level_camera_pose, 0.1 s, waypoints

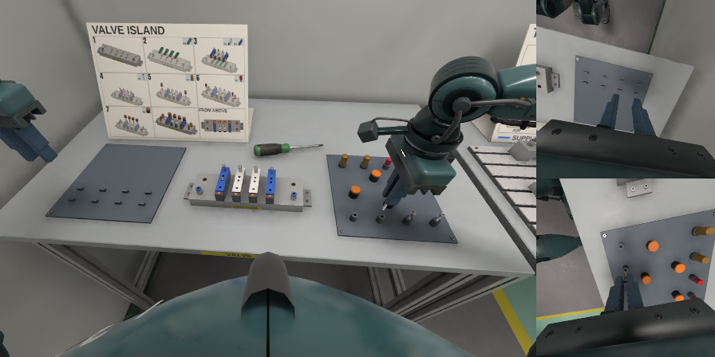R 232 342 264, 0 100 0, 3 0 100, 8. L -410 274 307, 0 100 0, -100 0 7, 24. Base. Head 0 48. Camera 430, 0 74 67, 100 0 0
R558586316500600500503500600008 L397569327500600500400500507024 B500500500 E500500

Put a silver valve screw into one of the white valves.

R544577319500600500498500600000 E498499
